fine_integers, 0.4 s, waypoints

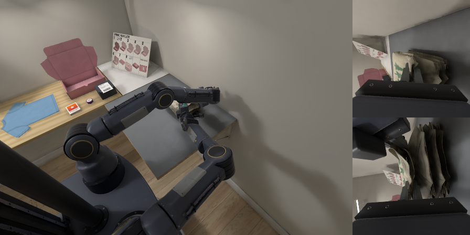R 588 303 880, 40 87 -28, -11 -25 -96, 8. L 698 307 885, 10 80 -59, -8 -59 -81, 8. Base. Camera 146 -313 1582, 38 58 -73, 79 -61 -7
58769,30313,88039,-18179,3934,-2992,787,69786,30740,88539,-22001,1488,-687,782,0,0,0

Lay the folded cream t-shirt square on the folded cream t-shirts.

58701,30023,87127,-18182,3943,-2984,534,69690,30494,87692,-22028,1501,-686,436,-1,-15,0
